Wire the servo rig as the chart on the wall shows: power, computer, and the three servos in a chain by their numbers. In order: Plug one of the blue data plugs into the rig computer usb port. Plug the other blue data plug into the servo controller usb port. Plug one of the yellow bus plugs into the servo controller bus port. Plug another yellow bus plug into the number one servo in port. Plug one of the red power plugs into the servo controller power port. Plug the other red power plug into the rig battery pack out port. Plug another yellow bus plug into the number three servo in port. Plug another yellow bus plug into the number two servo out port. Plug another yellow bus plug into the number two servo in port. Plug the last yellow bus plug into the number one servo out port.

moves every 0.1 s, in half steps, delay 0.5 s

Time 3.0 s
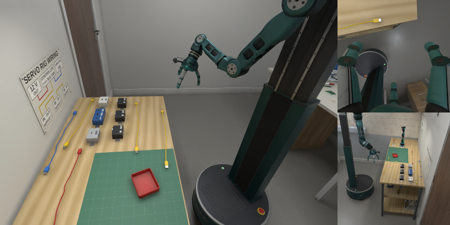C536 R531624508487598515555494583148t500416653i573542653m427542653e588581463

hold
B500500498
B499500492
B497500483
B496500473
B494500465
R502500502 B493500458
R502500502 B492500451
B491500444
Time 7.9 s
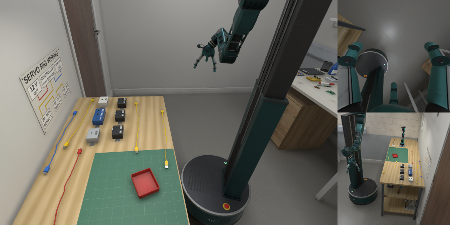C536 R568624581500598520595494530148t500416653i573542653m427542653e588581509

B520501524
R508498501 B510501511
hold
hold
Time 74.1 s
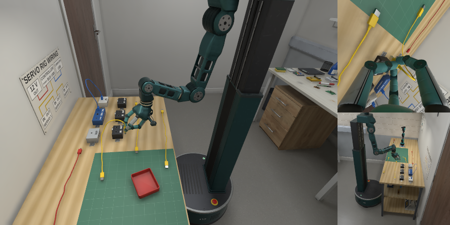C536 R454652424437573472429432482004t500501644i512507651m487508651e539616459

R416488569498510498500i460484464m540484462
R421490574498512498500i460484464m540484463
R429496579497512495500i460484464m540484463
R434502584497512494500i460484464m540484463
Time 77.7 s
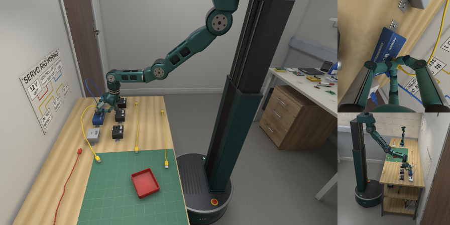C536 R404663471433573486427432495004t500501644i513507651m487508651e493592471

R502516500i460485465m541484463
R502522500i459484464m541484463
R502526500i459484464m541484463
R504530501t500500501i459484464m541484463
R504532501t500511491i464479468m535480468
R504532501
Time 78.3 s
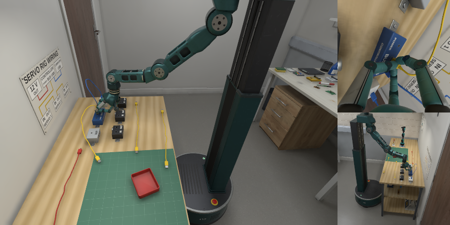C536 R404663471433572486427431495004t500501644i513507651m487508651e493592471

hold
hold
R506530503t500509493
Rt500508494
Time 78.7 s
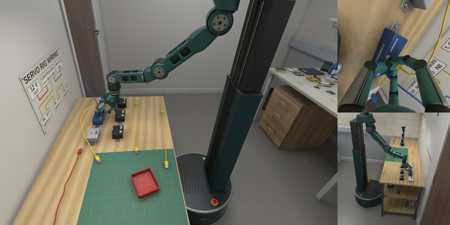C536 R404664471432572486428431494004t500501644i513507651m487507651e493592471

R506526503t500505497i474485482m525485482
R502514500t500501499i493496497m507496497
R500504500t500499500i501500500m499500500
R500502500t500498500m499501500
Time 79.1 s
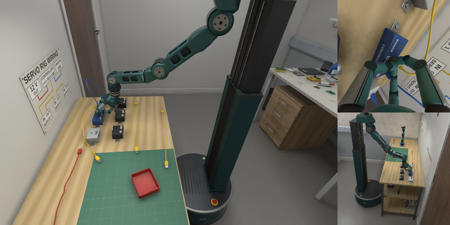C536 R404664471431571487429430493005t500503641i513507651m487507651e493592471

Rt500497501i501500500m499501500
R502500502t500497501i501501500m498501500
R502496502t500497501i502501500m497502500
R506492503t500498500i502501499m497502499
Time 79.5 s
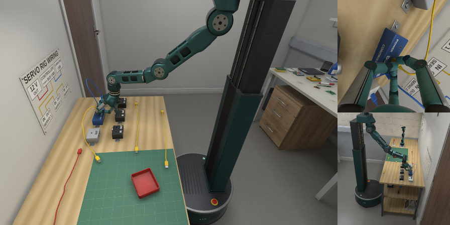C536 R404664471432572487428431494006t500503641i514508651m486508651e493592471

R512488504
R522484505
R533484507m501500500
R543484510t500490506i501500501m500500501
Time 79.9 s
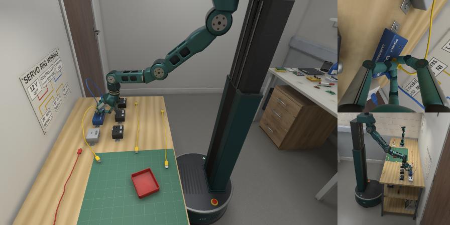C536 R404664471433573486427432494007t500500642i516509652m485509651e493592471

R551484511t500485508i501501501
R557480514t500485508i502501501m499501501
R554476505496504497500t500486505i504502501m496502501
R530470474483516494500
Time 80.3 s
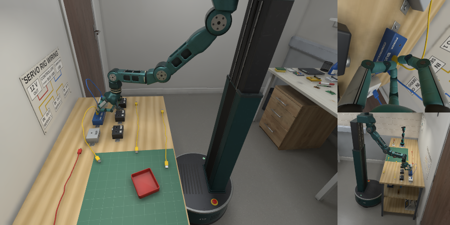C536 R408661472433573486427432495012t500498642i517510651m482510650e497596471

R504464444469528488500t500494502
R492458428462536483500t500497501
R490454424460538482500
R494454425462536481500
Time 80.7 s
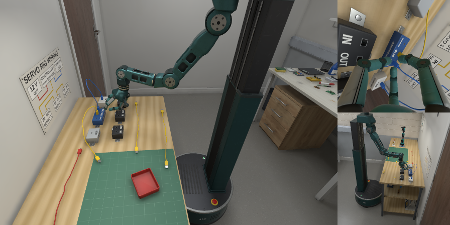C536 R419657474433573486427432495023t500483650i518511652m482511651e509604471

R494454428463532479500
R494454428463530477500
R494454428465530473500
R496452427466528469500
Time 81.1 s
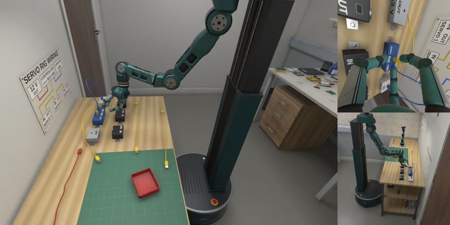C536 R421649462437576484423442526033t500475652i521512652m479512652e509605470

R498448427468526465500
R500446427469522461500
R500444429469520459500
R500444429471518458500
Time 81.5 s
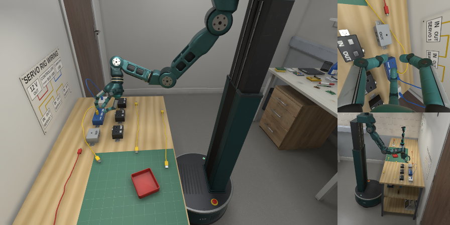C536 R419639446445580477426466558033t500475653i521512652m479512652e504601467

R502442428472516456500
R504440428472514454500
R504440428472516452500
R504442428474516452500
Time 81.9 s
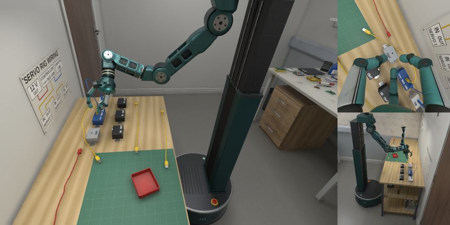C536 R419627430462586466435501576033t500475653i521512652m479512652e495594464

R504444430474514454500
R502448438477512461500
R503456448481512465500
R503466460486510472500
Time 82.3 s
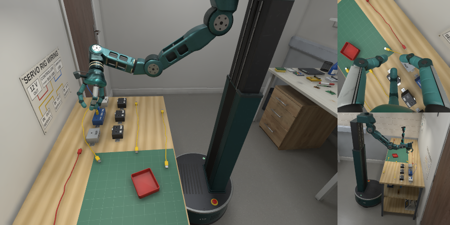C536 R420615414486586451451537579033t500475653i521512652m479512652e485584460

R502476472489506480500
R502488486
hold
hold
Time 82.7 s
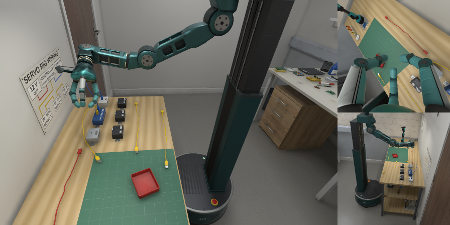C536 R421602399508577437475563574033t500475653i521512652m479512652e479573456

hold
R500504500
R500510500e502512500
R500518500e502522500
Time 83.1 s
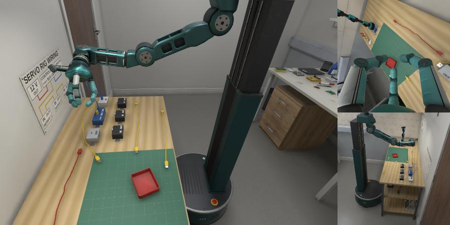C536 R422598394514571431486570570033t500475653i521512652m479512652e477569454

R500528500e500530500
R498534500e500536500
R500542500e500544500
R500550500e502546500
R500556500e502546500
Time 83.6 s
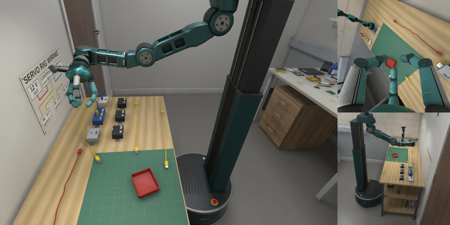C536 R422599394514571431486570570033t500475653i521512652m479512652e477570454

R500552500e500546500
R500548500e500546500
R500544500e500546500
R500546500e500546500
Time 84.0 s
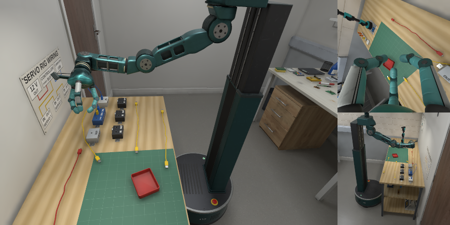C536 R422607394514571431486570570033t500475653i521512652m479512652e477578454

R500546500e500546500
R500546500e500546500
R500544500e500546500
R500544500e500546500
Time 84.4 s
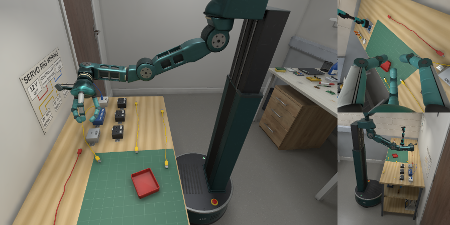C536 R422618394514571431486570570033t500475653i521512652m479512652e477588454

R500544500e500546500
R500546500e500546500
R500546500e500546500
R500544500e500546500
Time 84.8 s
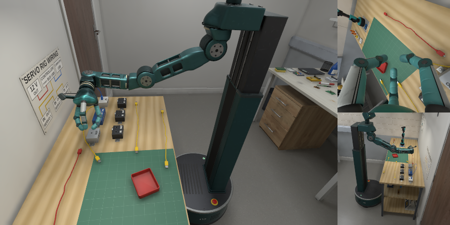C536 R422628394514571431486570570033t500475653i521512652m479512652e477598454

R500546500e500546500
R500546500e500546500
R500546500e500546500
R500544500e500546500
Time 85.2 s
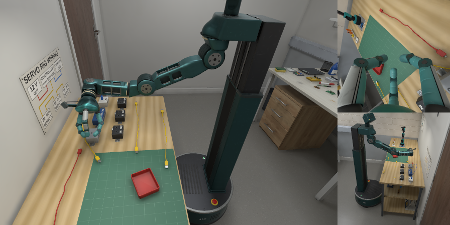C536 R422638394514571431486570570033t500475653i521512652m479512652e477608454

R500546500e500546500
R500546500e500546500
R500544500e500546500
R500540500e502546500
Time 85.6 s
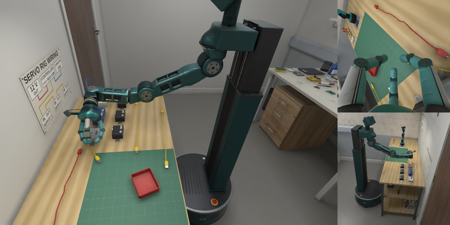C536 R422648394514571431486570570033t500475653i521512652m479512652e477618454

R500534500e502546500
R500526500e500538500
R500518500e500520500
hold
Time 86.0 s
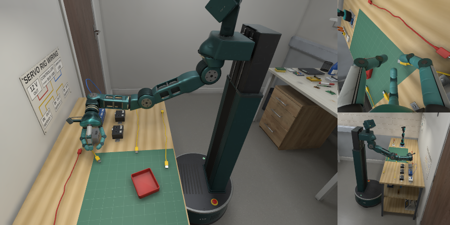C536 R422658394514571431486570570033t500475653i521512652m479512652e477628454

hold
hold
hold
hold
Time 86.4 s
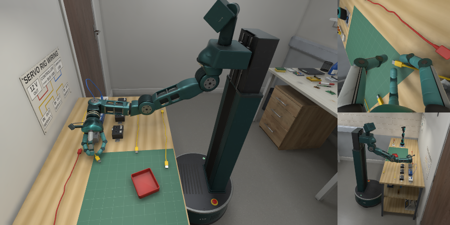C536 R422666394514571431486570570033t500475653i521512652m479512652e477637454

hold
hold
R508512497500502500500
R517524494
R513528496
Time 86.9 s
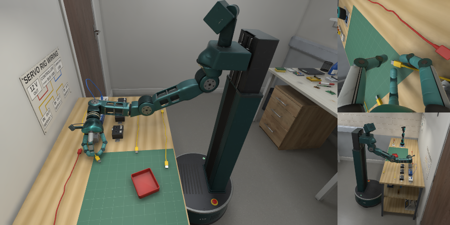C536 R422667394514571431486570570033t500475653i521512652m479512652e477638454

R504526499
R500518500
R500512500
Ri502501501
Rm498501501
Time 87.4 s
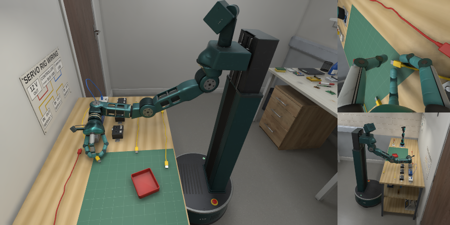C536 R424669393514571431486570570033t500475653i521512652m479512652e479642454

Rt500506500i497498501m503498501
Rt500511500i492495501m508496501
Rt500508500i494496501m506496501
Rt500507496i491495495m508495495
